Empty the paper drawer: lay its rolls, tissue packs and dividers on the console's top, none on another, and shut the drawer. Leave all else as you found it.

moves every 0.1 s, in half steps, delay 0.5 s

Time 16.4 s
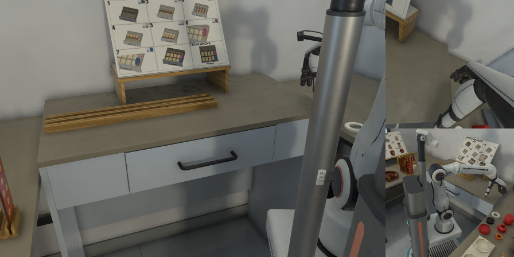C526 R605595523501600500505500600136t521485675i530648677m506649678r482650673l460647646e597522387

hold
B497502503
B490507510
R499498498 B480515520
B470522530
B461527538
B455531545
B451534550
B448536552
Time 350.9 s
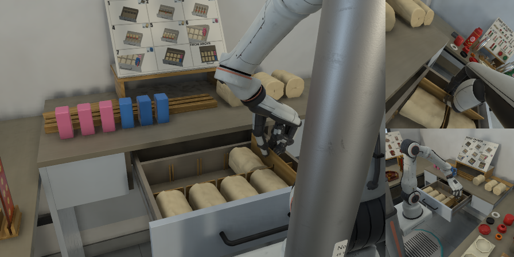C526 R558616455501600500594499534000t521554676i534573679m509573678r486561580l469559572e555493358

R492420497
R497450497
hold
hold
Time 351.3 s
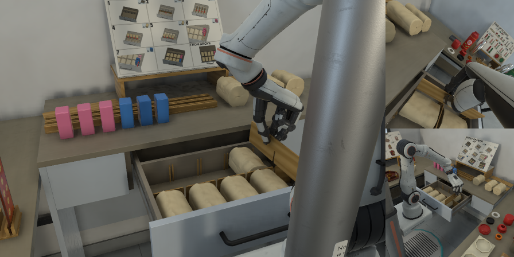C526 R558607455501600500594500534000t521553676i534572679m509573678r486561580l469559572e557493352

R501500502
hold
R494494500500496500500
R485488500502492499500
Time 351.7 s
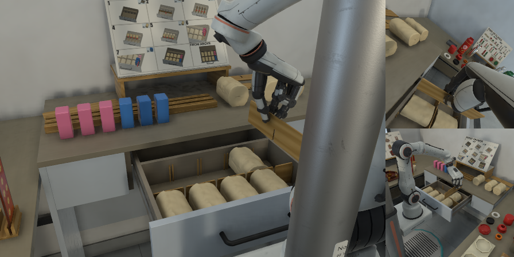C526 R556589454501600500594500534000t521553676i534572679m509573678r486561580l469559572e559493346

R470478499503486501500
R456468498503478501500
R444460499504472500500
R438458501505470502500
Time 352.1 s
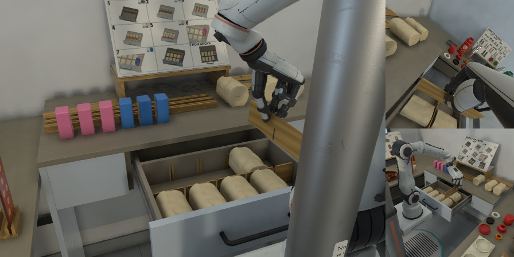C526 R556589455501600499594500534000t521553676i534572679m509573678r486561580l469559572e559493346

R435456500505468502500
R435456498503468503500
R433458499505468502500
R428462503505468502500
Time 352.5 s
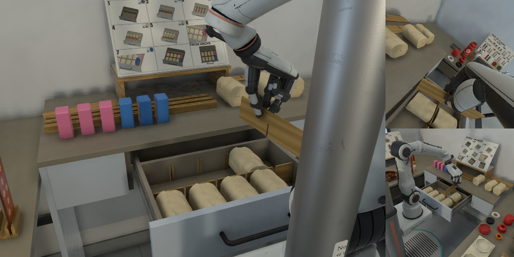C526 R549585455501600501590499545000t521553676i534572679m509573678r486561580l469559572e561493343

R421470506507468502500
R414478510509470501500
R407482511511470500500
R406484512513470501500
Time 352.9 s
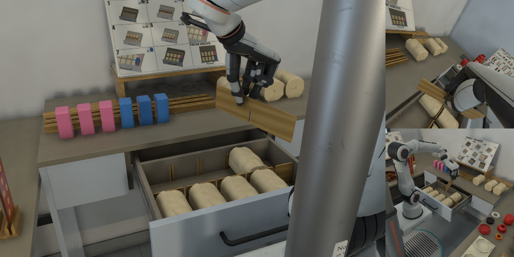C526 R535575455500600505577497564000t521553676i534572679m509573678r486561580l469559572e564494339

R405486514513470501500
R402486517513470501500
R401488516513468499500t503525491i496487495m498487494
R402486513513468499500
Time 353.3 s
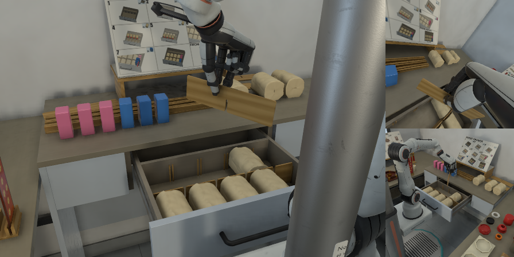C526 R517568456499599510559492580000t521553676i534572679m509573678r486561580l469559572e566494340

R402486513513470501500
R403488515513470501500
R401490516513468501500
R405492516513470501500
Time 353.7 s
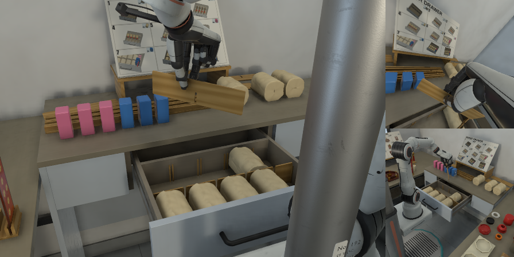C526 R495565460498598519540483590000t521553676i534572679m509573678r486561580l469559572e563493345

R408492517513470501500
R412492522513472501500
R417496529514476503500
R421502534514480503500
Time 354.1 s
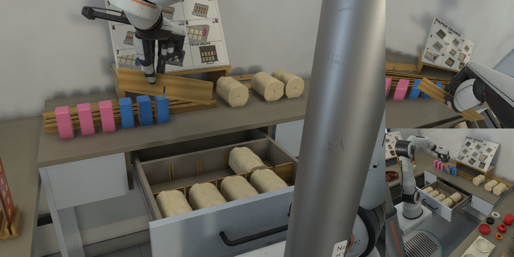C526 R473562463495596527518474595000t521553676i533572679m508573678r486561580l469559572e556493350

R425506538516484502500
R426506540516486502500
R429508543514486503500
R432508544514486503500
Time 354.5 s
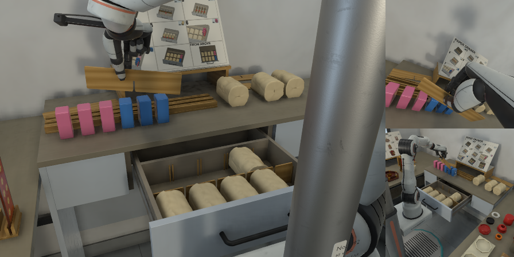C526 R452560468490593534496465594000t521553676i533572679m508573678r486561580l469559572e548494356

R430508545516484502500
R429508543516486502500
R429508543515486505500
R428508546515486505500
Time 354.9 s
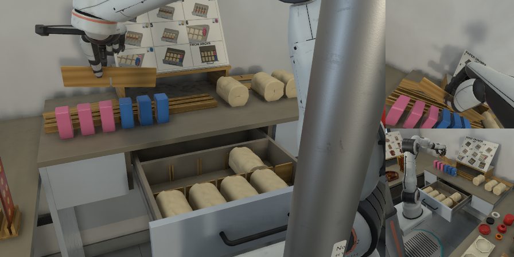C526 R434561476485590542484456588000t521553676i533572679m508573678r486561580l469559572e537497363

R435510547514488503500
R441514547512490502500
R452516551510492503500
R463520558508494503500
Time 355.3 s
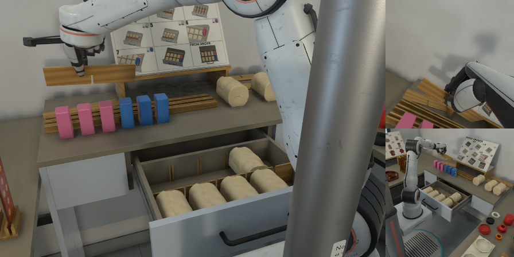C526 R417563486481585548475448582000t521553676i533572679m508573678r486561580l469559572e526502371

R470526561
R477530561
R477530561
R474530560
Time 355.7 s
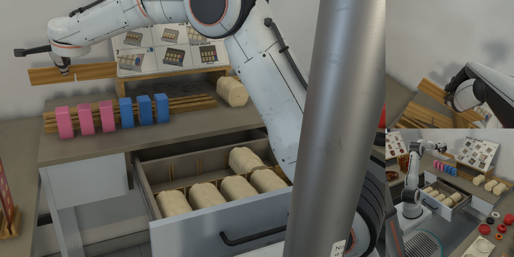C526 R401566496476581553468442574000t521554676i533572679m508573678r486561580l469559572e515510380

R478532558
R483532556
R489528547
R491528538
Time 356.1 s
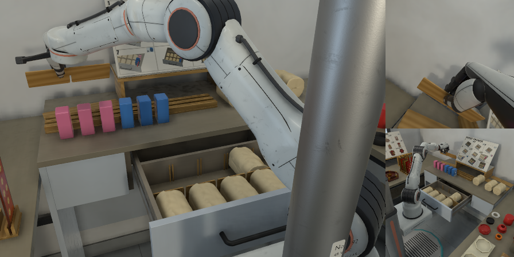C526 R394571508474580554466440572000t521554676i533572679m508573678r486561580l469559572e507521389

R495528530
R498528527
R501526523
R501524519
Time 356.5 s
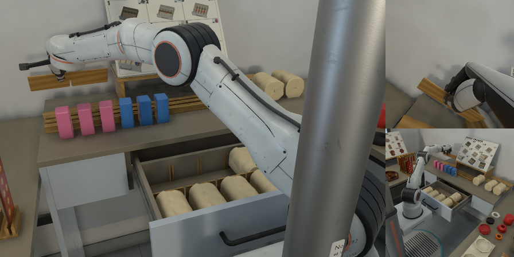C526 R388579520474580554466440572000t521554676i533572679m508573678r486561580l469559572e500535397

R502520516
R503516514
R504512509
R505510507
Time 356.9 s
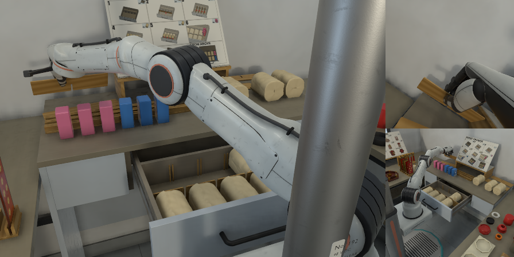C526 R386585527474579555466439572000t521554676i533572679m508573678r486561580l469559572e497546402

R504504505
R505500502
hold
hold
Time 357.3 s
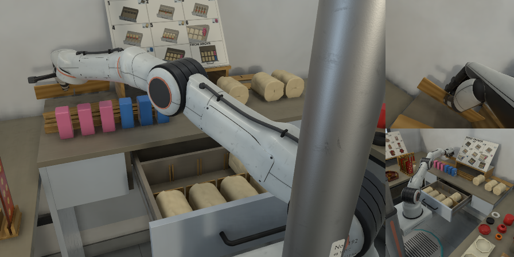C526 R386591531473579555466439572000t521554676i533572679m508573678r486561580l469559572e496552405

hold
hold
hold
R505496496
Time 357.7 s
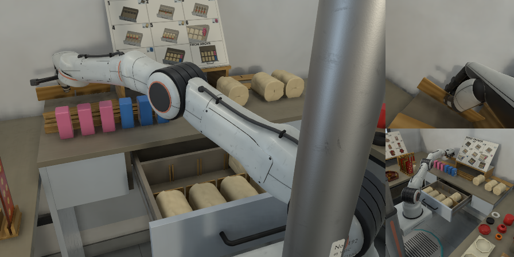C526 R386592532473579555466439572000t521554676i533572679m508573678r486561580l469559572e496554406

hold
Rt502524491m500487493
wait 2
R504498500
R506500504
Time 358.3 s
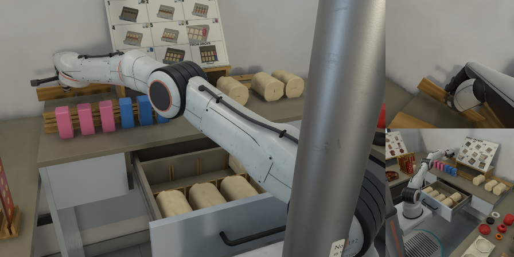C526 R386593532473579555466439572000t521554676i533572679m508573678r486561580l469559572e496553406

R507502508
R506502509
R505504507
R505506507
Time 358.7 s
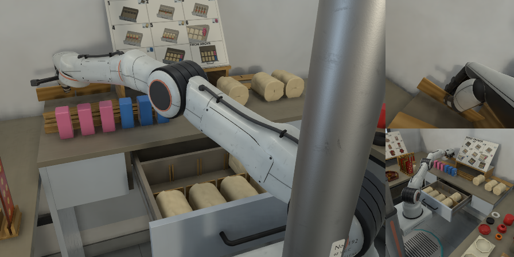C526 R386593532473579555466439571000t521553676i533572679m510572678r486561580l469559572e496553406

R505502507
R503502503
R504504499
R504502499
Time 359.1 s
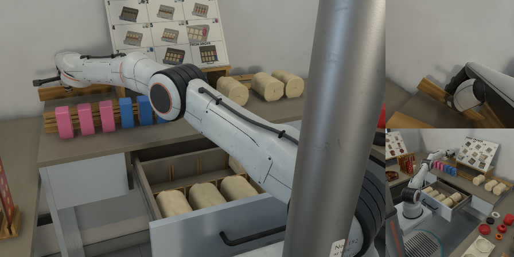C526 R387594534473579555466439572000t521553676i533572679m510572678r486561580l469559572e496555407

R504502499
R504504499
R504504499
R504504499
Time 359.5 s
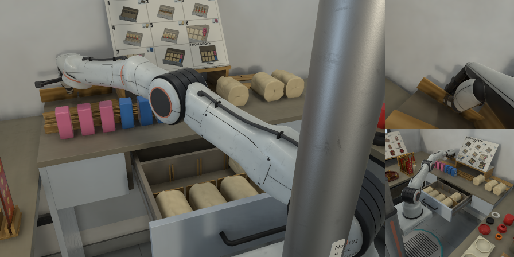C526 R387595535473579555466439572000t521553676i533572679m510572678r486561580l469559572e496557408

R504504499
R504496499
hold
hold
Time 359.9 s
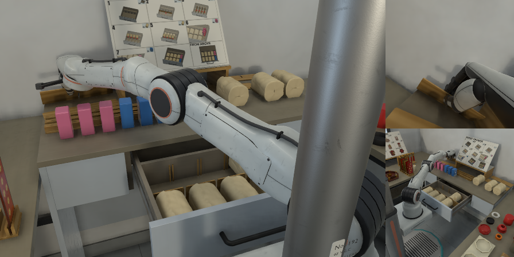C526 R387596535473579555466439571000t521553676i533572679m510573678r486561580l469559572e496558408

hold
hold
hold
R503498497500502500500t501513496i499494498m499493496
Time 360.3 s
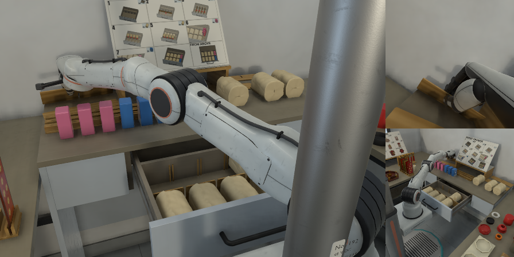C526 R387596535473579555466439571000t521553676i533572679m510573678r486561580l469559572e496557408

R503500497t500501500i500499500m500499500
R502502495t500499500i500501500m500501500
R505502491t500499500i500505501m500502500
R505502491t500499499i500504500m500502499
R506500493t500499499i500506501m500503500
R506502493t501493499i501516500m500511500r500497504l500498504
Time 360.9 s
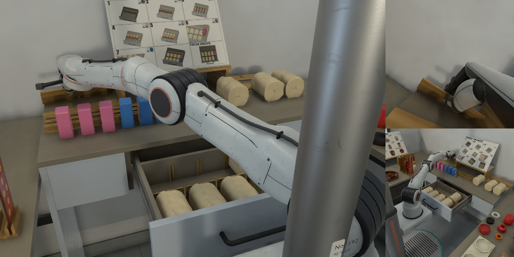C526 R388596535474579555467439572000t521553676i533572679m510573678r486561580l469559572e496558408

R506500493t501492500i502519500m499511500r501495505l500498505
R507498491t501494500i501512499m499507500r500498508l501498508
R508492488t500499500i500503499r500499505l501499506
R507488486t500501500i500498499r500499504l500500504
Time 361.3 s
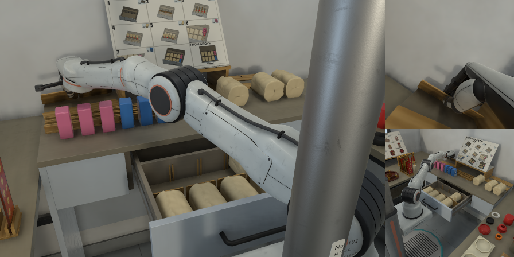C526 R388597534474579556467439572002t521549677i532572679m510575678r486561580l469559572e496556407

R507486486r500500503l500500502
R508488488i500499500r500500503l501500502
R510488487r500500503l501500502
R510490487t500501500r500500503l501500502
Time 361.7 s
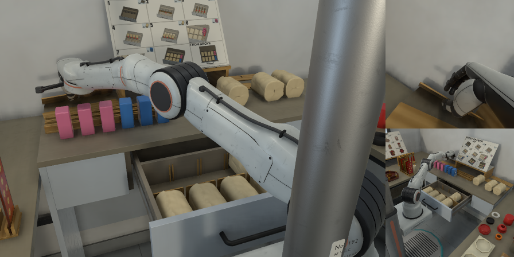C526 R388598533474579556467439572024t521541676i534588679m509586678r486557585l469557578e497553406

R508488488t500502500l500499501
R508488488t500504500l500499501
R508486488t500504500
R509476486
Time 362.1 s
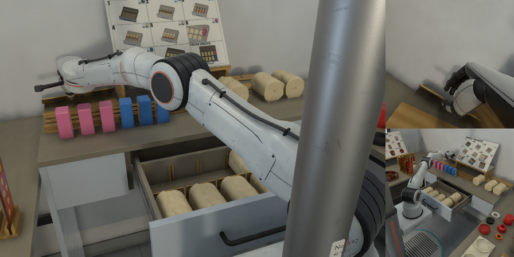C526 R389596531474579556467438572023t521542676i534586678m509586678r486557591l469556582e498548405

R510466483
R512458480
R513460478
R513460478
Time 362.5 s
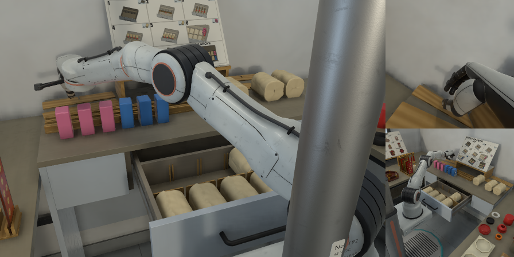C526 R390594528474579556467438572020t521544676i533586678m509586678r486557593l470555584e499544403

R510462481
R506476489
hold
hold
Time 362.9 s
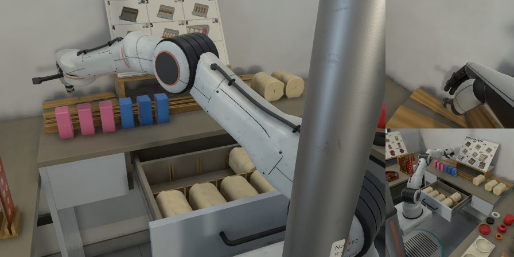C526 R392588525474579556467438572017t522547676i533586678m509586678r486557594l470555585e501537400

hold
R508494493498500501500t500496500i500503500m500504500
R510490483t500491500i500509500m500509500
R519482471497502499500t500490500i500510500m500511500
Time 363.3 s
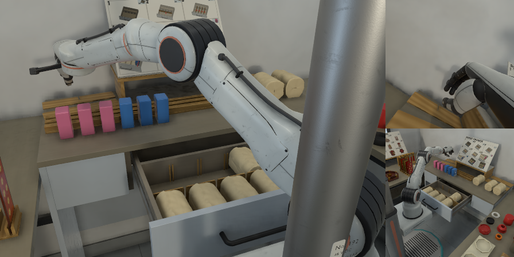C526 R393581522474579556467438572017t522547676i533586678m509586678r486557594l470555585e503532397

R527476459494504496500
R535468447492506497500i500503500
R538464440491506495500
R540462437491506493500
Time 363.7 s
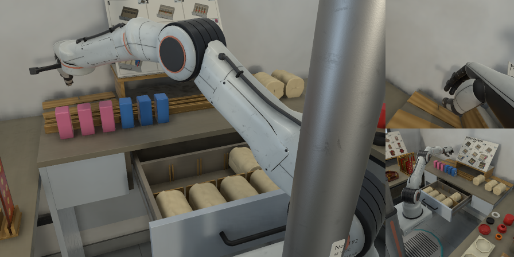C526 R394581521474579555467439572019t522546676i533587678m509587678r486557594l470555585e503531397

R541462436489506494500
R547466440490508496500
R554470446488512496500t500496500i500503500m500502500
R564480451487516499500t500491500i500509500m500508500
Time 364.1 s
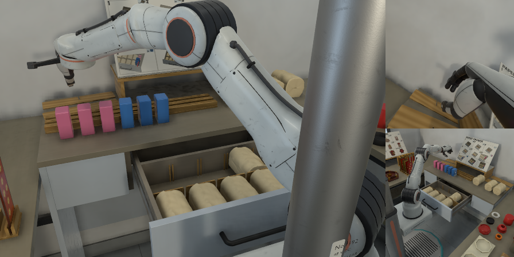C526 R399576513476581553468442575039t521537676i533597678m509597678r486557594l470555585e508522391

R576490457486520501500t500486500i500514500m500513500
R583498461484526502500t500484500i500516500m500516500
R586502462484528502500t500488500
R587502464484528502500
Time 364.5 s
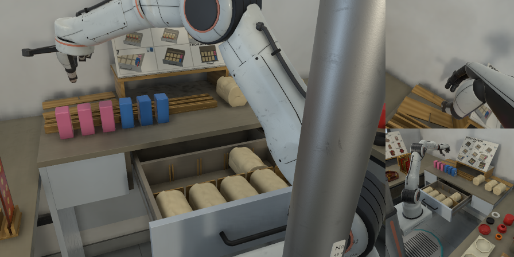C526 R408569500481585549471447579039t521536676i533597678m509598678r486557594l470555585e516511381

R589500465483528505500
R593498468483528505500
R595498469484528502500
R594500465484530502500
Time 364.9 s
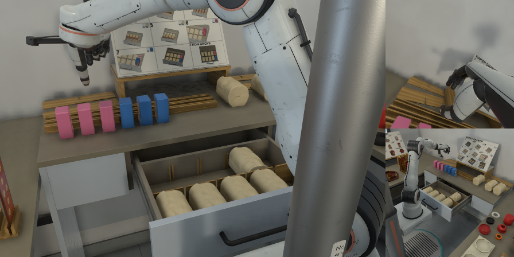C526 R423566490486589544484454587068t521522676i533612678m509611678r486557594l470555585e525503373

R591502464483530505500
R593504463483528505500
R592504466484528502500
R593506468484530502500
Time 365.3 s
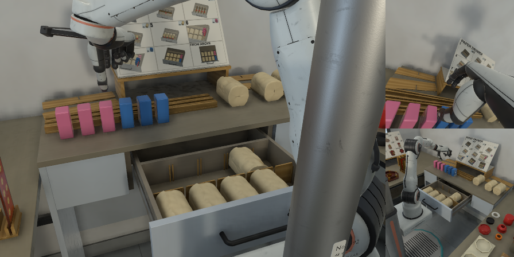C526 R442567482489593536504464593079t521516676i533617678m509617678r486557594l470555585e534498367

R591510470484530502500t500499500i500502500m500502500
R592518477486532501500t500493500i500507500m500508500
R591526485487534501500i500507500
R592534487487534501500
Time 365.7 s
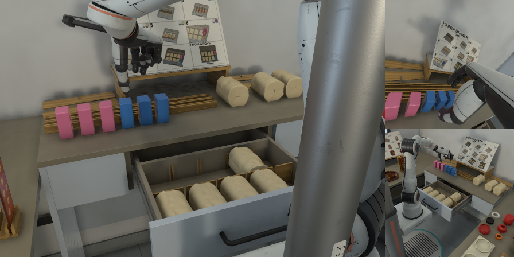C526 R462568474491596528526475593079t521516676i533617678m509617678r486557594l470555585e544495360

R593536489487534499500
R593536491487534499500
R590536494487534501500
R592538494489536500500
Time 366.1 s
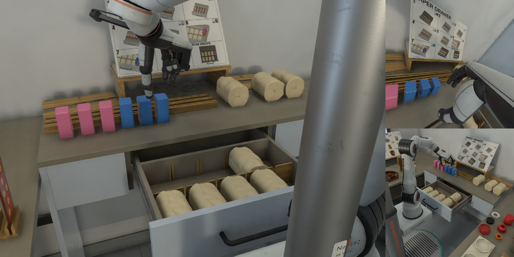C526 R482571467493598520547486587084t521514676i533619678m509620678r486557594l470555585e551493355

R592538494488536498500
R591540492488536498500
R589542491488534498500
R582546491491530499500
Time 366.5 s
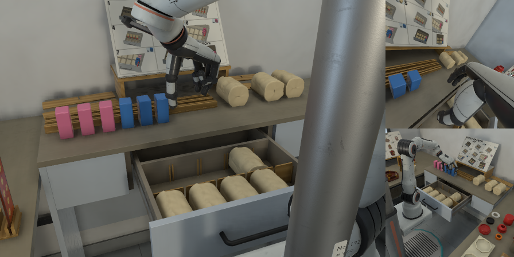C526 R501579464495599512567494574093t521509676i533624678m509624678r486557594l470555585e554493354

R574548490491526499500
R557554492493518498500
R543560494497512497500
R530562495499506498500
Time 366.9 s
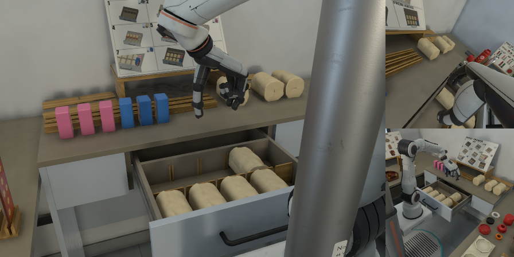C526 R521587462496600505584501554094t521509676i533624678m509624678r486557594l470555585e554493355

R525564497
R519560499
R514550499
R510534498
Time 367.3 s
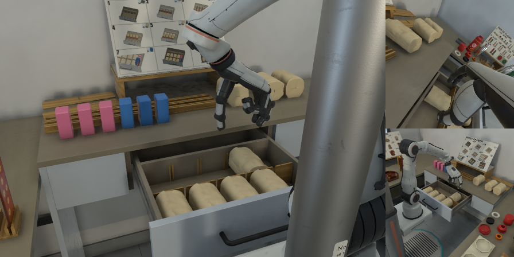C526 R537598460496600499593504537094t521509676i533624678m509624678r486557594l470555585e554493358

R506518498
R502506499
hold
hold
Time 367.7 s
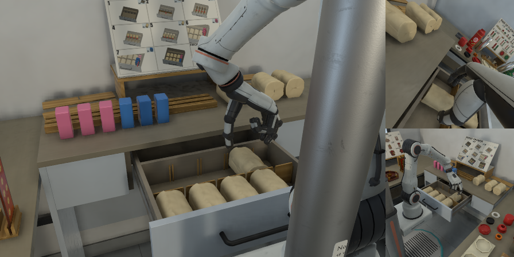C526 R542612460496600498594504534094t521509676i533624678m509624678r486557594l470555585e552494363

hold
hold
R500500500
R498500501
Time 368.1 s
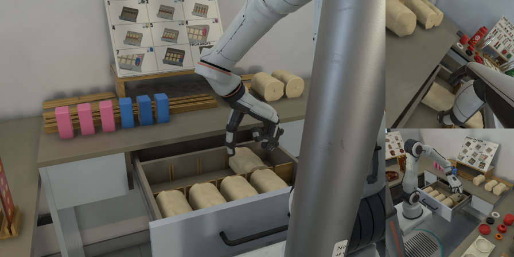C526 R544618460496600498594504534094t521509676i533624678m509624678r486557594l470555585e551495365

hold
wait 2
R504518500
R509536501499500498500
R508544499
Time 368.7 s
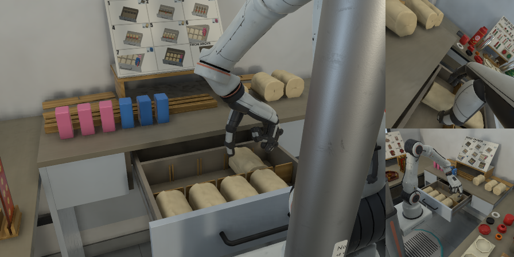C526 R543618460497600499594504534094t521509676i533624678m509624678r486557594l470555585e551495366

R504538499m500499500
R504528499
R502518499
R502512499
R501512497
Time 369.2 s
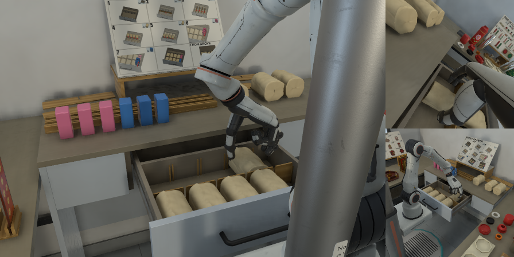C526 R544622460497600498594503534094t521509676i533624678m509624678r486557594l470555585e550495368

R502512499
R500512500
R500508500
hold
